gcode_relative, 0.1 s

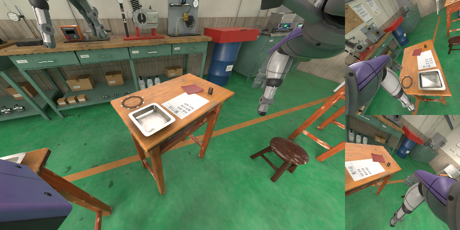R 511 -48 958, 0 0 -100, 100 0 0, 96, tips 15 -12 123, 21 106 124, 4 106 125, -13 107 122. L 402 345 1062, 2 -3 -100, -100 -3 -2, 96, tips 15 12 123, 21 -106 124, 4 -106 125, -13 -107 122. Head 26 42. Camera 219 36 1099, 67 32 -66, 43 -90 0

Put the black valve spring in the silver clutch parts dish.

T2 G91 G1 X8.6 Y11.8 Z-3.7 A-2.6 B-1.2 C1.7 S96.0
